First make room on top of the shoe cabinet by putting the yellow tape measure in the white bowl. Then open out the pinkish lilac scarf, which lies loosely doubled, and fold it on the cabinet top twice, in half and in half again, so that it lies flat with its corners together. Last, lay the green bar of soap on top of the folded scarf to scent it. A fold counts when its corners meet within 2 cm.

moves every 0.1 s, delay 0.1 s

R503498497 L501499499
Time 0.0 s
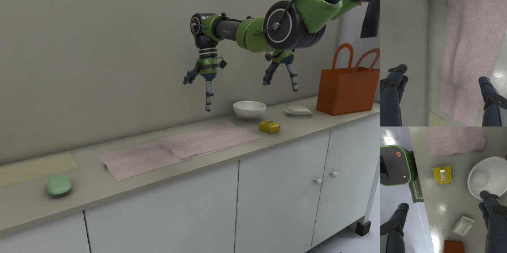C520 R587557533500600500448500585126t500425646i512574647m488574647e628470484 L502556499475588541546548425126t500575645i512426647m488426647e554498415

R502498498501502500500 L501499499500502501500
R502499499503505500500 L500499498500506501500
R501499502505509501500 L500498497499512502500
R500500504507514501500 L499497496498518504500
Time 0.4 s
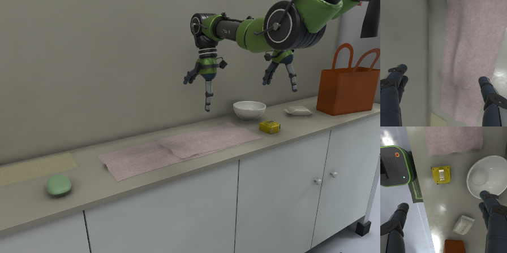C520 R586557534500600502451499587126t500425646i512574647m488574647e628470484 L502556499476588542543548423126t500575645i512426647m488426647e554498415

R499499506508517501500 L499495495498522505500
R498498507509519502500 L499494494497524505500
R499497507509520502500 L499492493497525505500
R498495507508520503500 L498491493496525505500
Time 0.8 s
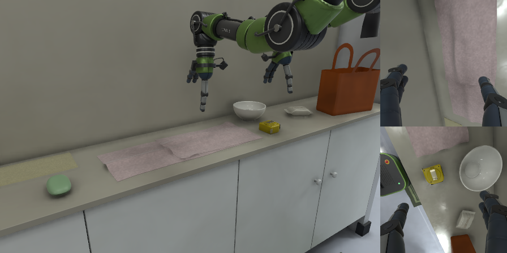C520 R585557536500599511468490594126t500425646i512574647m488574647e631479481 L502555498482588545520548414126t500575645i512426647m488426647e554499414

R498493506508520503500 L498489493496524505500
R498491506508520504500 L498487492496524505500
R498489505507521504500 L498485491496524506500
R498487505507521505500 L497484490495524506500
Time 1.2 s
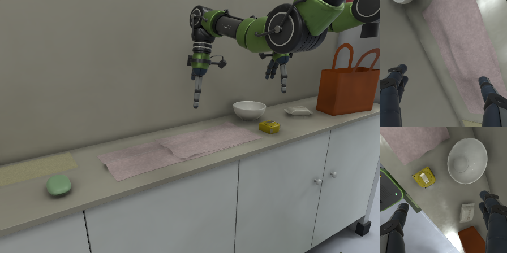C520 R584555539500598520491481598126t500425646i512574647m488574647e635486477 L501552495490589545493544411126t500575645i512426647m488426647e554500413

R497486504506521506500 L497483489495523506500
R497484503506521507500 L496481489494522506500
R497482503505521507500 L495479488494522506500
R497480502505521508500 L495477487493522507500
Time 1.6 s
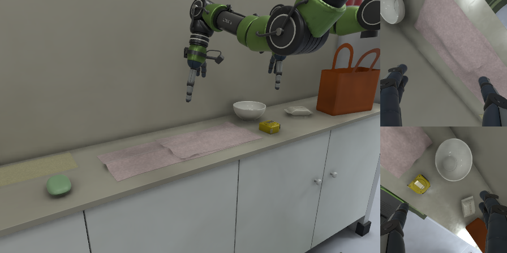C520 R583550541500596526516474595126t500425646i512574647m488574647e638491474 L500546492496591541467538414126t500575645i512426647m488426647e554501412

R497478501504520508500 L494475485493521507500
R497477500503520509500 L494473484493521508500
R496475499503520510500 L494471483493520508500
R496473498502521511500 L494470482492520508500
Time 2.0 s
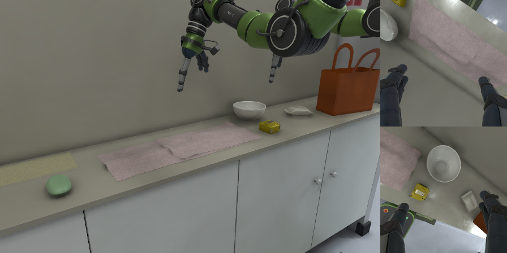C520 R582544542498595531540473588126t500425646i512574647m488574647e641496471 L497538488497594535444528422126t500575645i512426647m488426647e554502411

R495471496502520512500 L493468480492519508500
R495469495501520512500 L493466479491518508500
R495467494500520513500 L493464477491517509500
R495465493499519514500 L493463476490516509500
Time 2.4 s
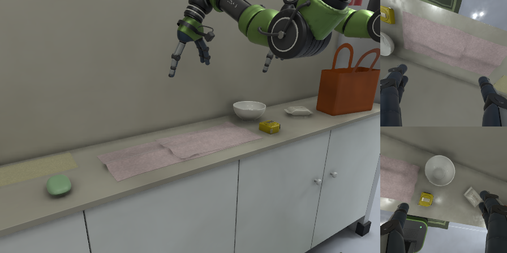C520 R580534541493594534562478575126t500425646i512574647m488574647e644499468 L495528481496596527426515435126t500575645i512426647m488426647e555503410

R494463492499519515500 L494465477491514508500
R494462491498518516500 L496470480493511507500
R495464491498516515500 L498479485495507505500
R496469492498513513500 L499488491497504503500
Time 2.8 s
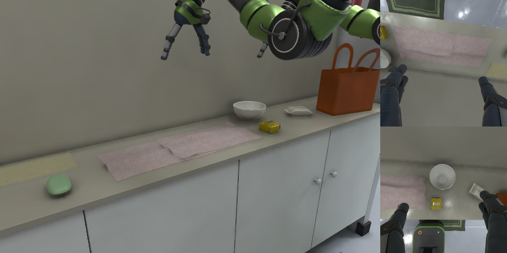C520 R577522539485592535580491560126t500425646i512574647m488574647e646502465 L493517474490598519416502446126t500575645i512426647m488426647e555503409

R498478494498508509500
hold
R500494498
R500498499500501501500
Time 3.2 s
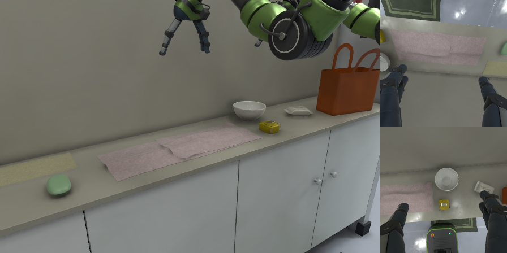C520 R576516537479591535585499553126t500425646i512574647m488574647e648504464 L492515473489598518415500448126t500575645i512426647m488426647e555503409

hold
hold
hold
hold
R502499498 L502499498
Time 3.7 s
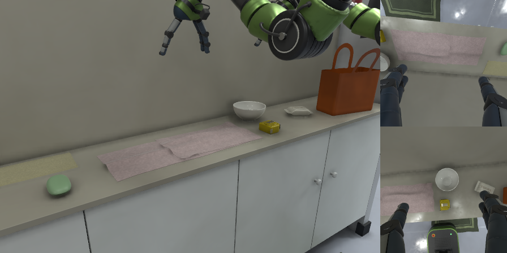C520 R576515537479591535586500552126t500425646i512574647m488574647e648504464 L492515473489598518415500448126t500575645i512426647m488426647e555503409

hold
hold
R502499499
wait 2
R501499499
hold
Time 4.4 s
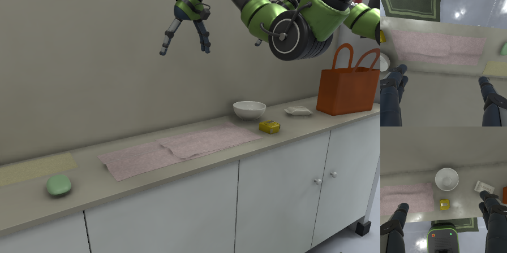C520 R576515537479591535586500552126t500425646i512574647m488574647e648504464 L492515472489598518415500448126t500575645i512426647m488426647e555503409

R501502499e499502501 L501502499e499502501
R501507499e499507502 L501507499e499507501
R501514499e499514502 L501514499e499514501
R501521499e499520502 L501520499e499520502
R501527499e499525501 L501526499e500525501
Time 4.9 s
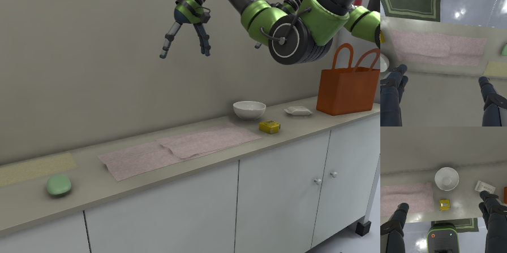C520 R576518537479591535586500552126t500425646i512574647m488574647e648506464 L492519472489598518415500448126t500575645i512426647m488426647e555506409

R501532499e500528500 L501532499e500528500
R501532499e500528500 L501532499e501529500
R501530499e500527501 L501530499e500528500
R501528499e499526501 L501527499e500527501
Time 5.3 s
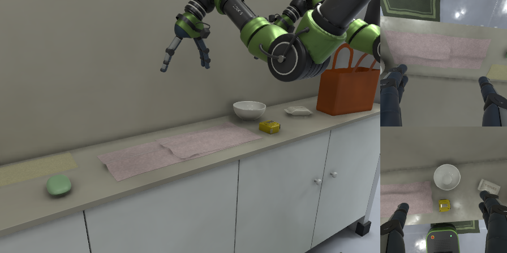C520 R576529537479591535586500552126t500425646i512574647m488574647e648515464 L492529472489598518415500448126t500575645i512426647m488426647e555515408

R501527499e499526501 L501527499e500526501
R501526499e499526501 L501526499e499526501
R501526499e499526501 L501527499e499526501
R501525499e499526502 L501525499e499526502
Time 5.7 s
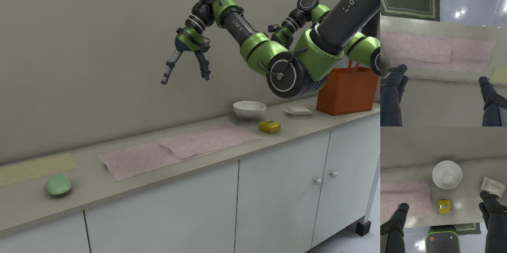C520 R576538537479591535586500552126t500425646i512574647m488574647e648524463 L492538472489598518415500448126t500575645i512426647m488426647e555524408

R501526499e499526502 L501526499e499526502
R501527499e499526501 L501526499e499526501
R501526499e499526501 L501526499e499526501
R501526499e499526501 L501526499e499526501
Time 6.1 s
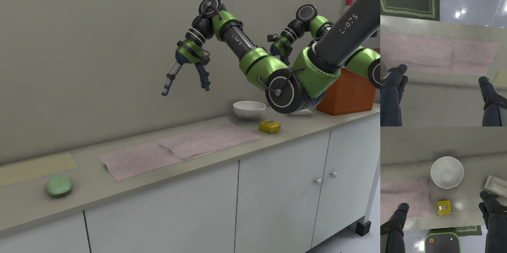C520 R576547537479591535586500552126t500425646i512574647m488574647e648533464 L492547472489598518415500448126t500575645i512426647m488426647e555533408

R501527499e499526501 L501527499e499526501
R501526499e499526501 L501526500e499526501
R501526499e499526501 L501526500e499526501
R501526499e499526501 L501526500e499526501
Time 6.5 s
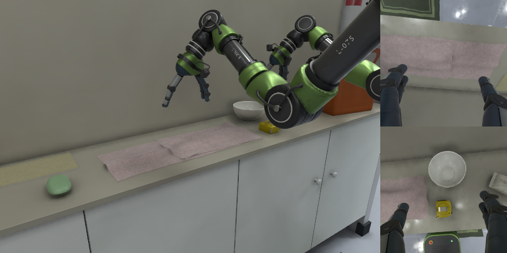C520 R576556537479591535586500552126t500425646i512574647m488574647e648542463 L493556472489598518415500448126t500575645i512426647m488426647e555541408

R501525499e499526502 L501525499e499526501
R500525499e498526502 L501525499e499526502
R500522499e498525503 L501522499e498526503
R501517499e498521503 L500517499e498521503
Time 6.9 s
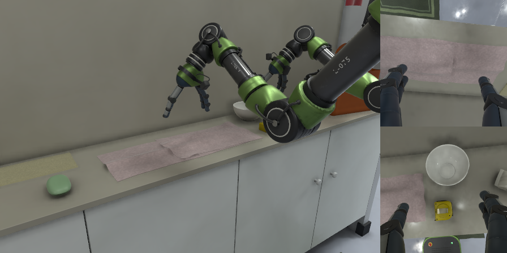C520 R576564537479591535586500552126t500425646i512574647m488574647e648551464 L493564472489598518415500448126t500575645i512426647m488426647e555550408

R501511499e498514503 L500510499e498514503
hold
hold
hold
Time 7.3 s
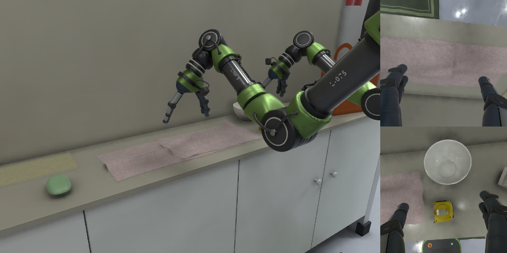C520 R576568537479591535586500552126t500425646i512574647m488574647e648557464 L492568472489598518415500448126t500575645i512426647m488426647e555556409

hold
R501503498t500508500i500492500m500492500 Lt500492500i500509500m500509500
R502506497t500512500i500488500m500488500 Lt500488500i500512500m500512500
R503512494499500499500t500511500i500489500m500489500 Lt500488500i500511500m500511500
R503517491t500510499i500490499m500490499 Lt500489499i500511499m500511499
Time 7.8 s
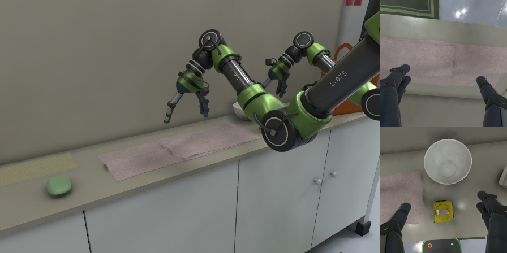C520 R576569537479591535586500552118t500432646i512567647m488567647e648557464 L492568472489598518415500448118t500569646i512434647m488434647e555556409

R504521489498500498500t500511500i500489500m500489500 Lt500489500i500511500m500511500
R504522489498500499500t500511500i500489500m500489500 Lt500489500i500511500m500511500
R504522488498500499500t500504500i500497500m500497500 Lt500488500i500512500m500512500
R504523488498500499500t500502500i500498500m500498500 Lt500488500i500512500m500512500
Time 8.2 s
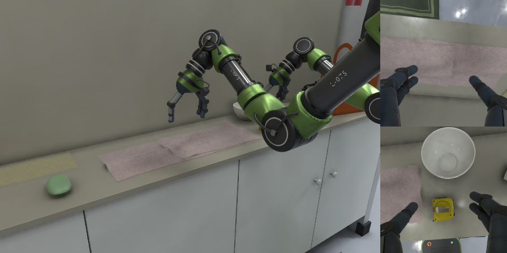C520 R577575534480592533586500552092t500445646i512554647m488554647e650560461 L492568472489598518415500448091t500555646i512446647m488446647e555556409

R503523488498500499500t500503500i500498500m500498500 Lt500489500i500512500m500512500
R504524489498499498500t500510500i500492500m500492500 Lt500496500i500503500m500503500
R503525491498499499500t500502500i500498500m500498500 Lt500498500i500502500m500502500
R503526493498500499500t500509500i500493500m500493500 Lt500496500i500503500m500503500
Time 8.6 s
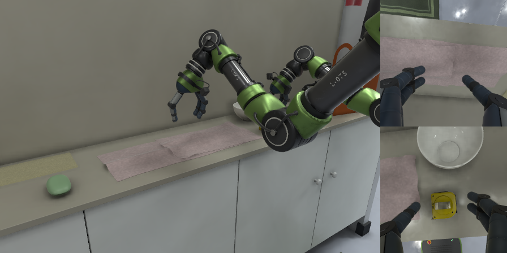C520 R578583530481593531585500552084t500449646i512550647m488550647e652562457 L492568472489598518415500448067t500543646i512459647m488459647e555556409

R502528495t500497500i500502500m500502500 Lt500489498i500509499m500509499
R501529497 Lt500497500i500502500m500502500
R501527498 Lt500501500
R501522499t500504500i500496500m500496500
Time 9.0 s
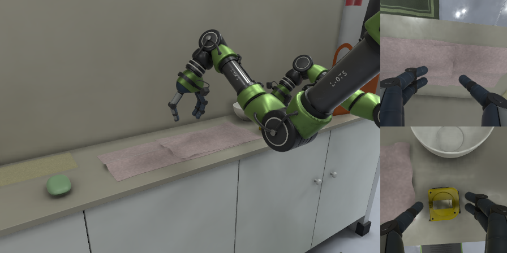C520 R579592529482594529585500552079t500452646i512548647m488548647e653564455 L492568472489598518415500448055t500536645i512464646m488464646e555556409

R501514499t500511500i500489500m500489500
R501507499i500489500m500489500
Rt500511500i500488500m500488500
Rt500502500i500498500m500498500
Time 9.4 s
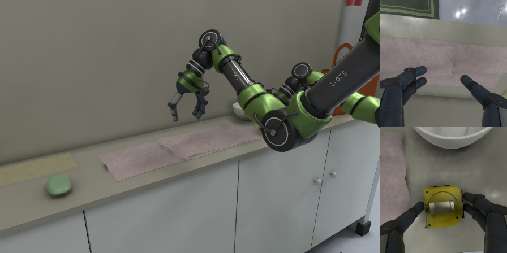C520 R579598528482594529585500552065t500459646i512541647m488541647e654565453 L492568472489598518415500448062t500540645i512461647m488461647e555556409

Rt500508498i500495499m500495499
Rt500514497i500490498m500490498
Rt500517496i500488498m500488498
Rt500518497i500486498m500486498
hold
Rm500485498
Ri500486498
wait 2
R500490501
R500479502
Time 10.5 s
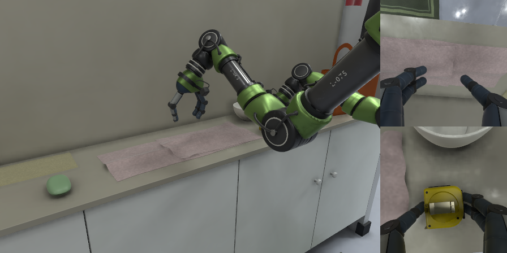C520 R579598528482594529585500552060t500462645i512539646m488539646e654565453 L492568472489598518415500448062t500540645i512461647m488461647e555556409

R498461505
R497447507
R494444514
R491450523
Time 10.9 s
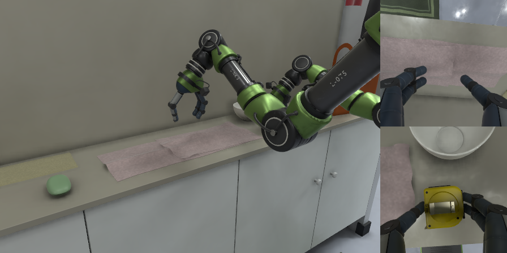C520 R578589530482594529585500552060t500462645i512539646m488539646e652563456 L492568472489598518415500448062t500540645i512461647m488461647e555556409

R485465537
R480479550
R477489559
R476495562
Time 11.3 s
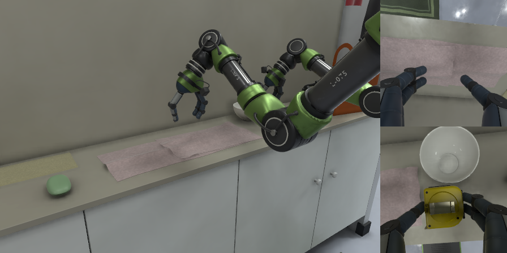C520 R574576540482594529585500552060t500462645i512539646m488539646e646554467 L492568472489598518415500448062t500540645i512461647m488461647e555556409

R478501558
R481509549
R487521535
R493531521
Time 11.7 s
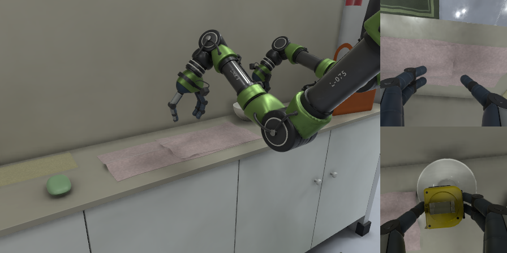C520 R566576560483594529585500552060t500462645i512539646m488539646e638537482 L492568473489598518415500448062t500540645i512461647m488461647e555556409

R497537510
R500536504
R501529501
R501522499t500513498i500489499m500489499
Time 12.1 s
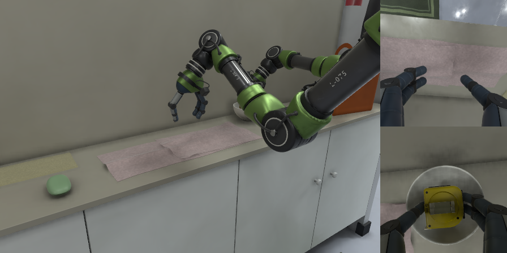C520 R564587566483594529585500552060t500462645i512539646m488539646e636529486 L492568472489598518415500448062t500540645i512461647m488461647e555556409

R501512498t500504500i500496500m500496500
R501506498t500499500i500501500m500501500
R501501498t500498500i500502500m500502500
Rt500497500i500503500m500503500
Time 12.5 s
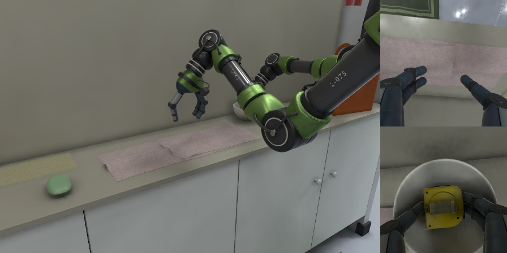C520 R564593566482594529585500552062t500461645i512540647m488540647e636527487 L492568472489598518415500448062t500540645i512461647m488461647e555556409

Rt500496500i500504500m500504500
hold
Rm500501500
Rt500498500i500500499
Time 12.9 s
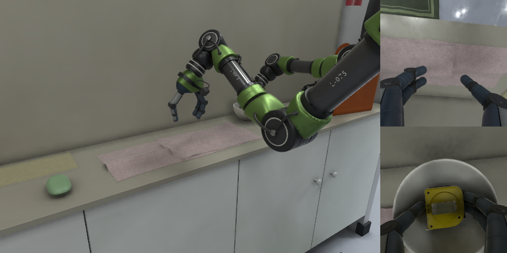C520 R563593566482594529585500552070t500457645i512544647m488544647e636527487 L492568472489598518415500448062t500540645i512461647m488461647e555556409

Ri500499500
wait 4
R502498497
hold
hold
hold
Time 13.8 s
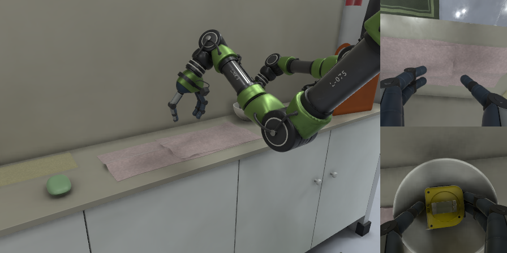C520 R564593566482594529585500552072t500455645i512544647m488544647e636527487 L492568472489598518415500448062t500540645i512461647m488461647e555556409

hold
R502490497 L499507505
R504479495 L496516511501500500500
R506464492 L492530521502500499500
R511454489501500500500 L489542529503500499500
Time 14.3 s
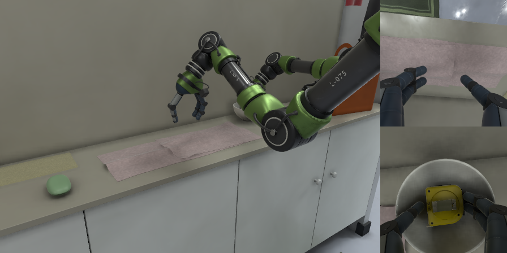C520 R564591566482594529585500552072t500455645i512544647m488544647e636529486 L492570474489598518415500448062t500540645i512461647m488461647e555556409

R521453486502500500500 L487550535504500499500
R533459484503500500500 L487552535504500499500
R547469482504500501500 L489547530504500499500
R557477481505500501500 L492540521
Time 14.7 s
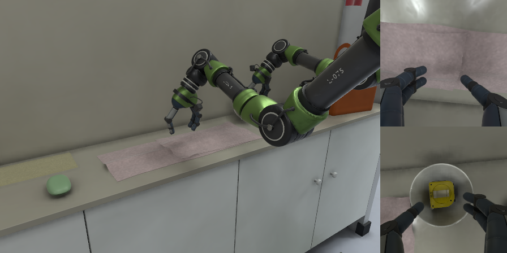C520 R569577562482593531585499552072t500455645i512544647m488544647e641539481 L488585484491597521415503448062t500540645i512461647m488461647e553553412

R564483480505499501500 L496531512
R566486480506499501500 L499524505
R567487480506500500500 L500517501
R567487480506500500500 L500512499
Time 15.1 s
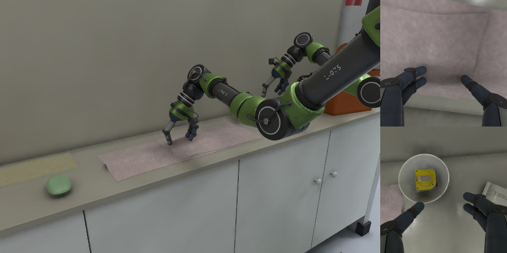C520 R588570556480591537585497552072t500455645i512544647m488544647e652552474 L486597490492597522415505448062t500540645i512461647m488461647e552551414

R566487480506500501500 L500507499
R565488481506500502500
R564491481508500503500
R563494481511500506500
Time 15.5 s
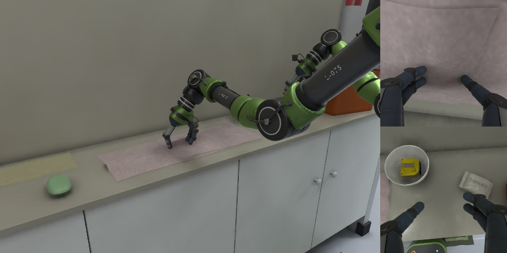C520 R609566550479587544585495552072t500455645i512544647m488544647e663561466 L486600490491597523415505448062t500540645i512461647m488461647e552551414

R561498481514499509500
R559501481517499511500
R558503481518499513500
R557504481519500513500
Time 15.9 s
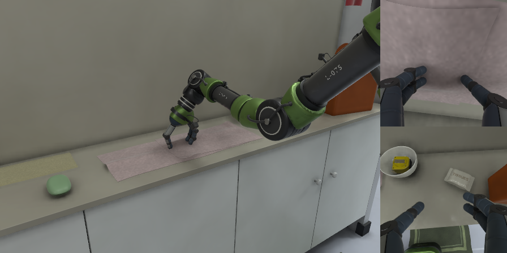C520 R629564544471578555585495552072t500455645i512544647m488544647e674569452 L486600490491597523415504448062t500540645i512461647m488461647e552551414

R557504481519500514500
R556504481519500514500
R556504482519499514500
R556503482519500514500
